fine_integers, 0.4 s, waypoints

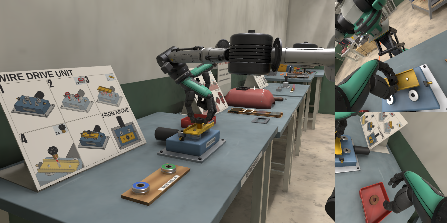R 681 -37 139, 0 0 -100, 67 74 0, 46, tips 15 16 125, 24 78 126, 6 77 126, -10 41 66, -21 39 59. L 525 212 100, 0 0 -100, 93 37 0, 24, tips 18 -27 124, 23 -67 125, 6 -65 125, -10 -43 56, -22 -42 51. Base. Camera 57 1016 319, 58 -79 -20, -80 -59 0
68056,-3720,13854,11266,29308,17,4646,1479,1588,12455,2407,7751,12580,607,7718,12585,-1032,4051,6632,-2143,3899,5939,52478,21182,9988,17565,26037,-63,2376,1762,-2739,12404,2340,-6712,12503,591,-6520,12488,-989,-4329,5564,-2187,-4167,5089,0,0,0

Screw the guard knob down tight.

68037,-3691,13822,11159,29359,1,4682,1465,1602,12455,2403,7794,12577,604,7721,12581,-1032,4054,6645,-2104,3922,5858,52355,21260,10010,18005,25745,-60,690,1010,-5504,11348,2220,-5309,12101,607,-5295,11982,-1001,-4285,5566,-2149,-4159,5117,-9,9,3
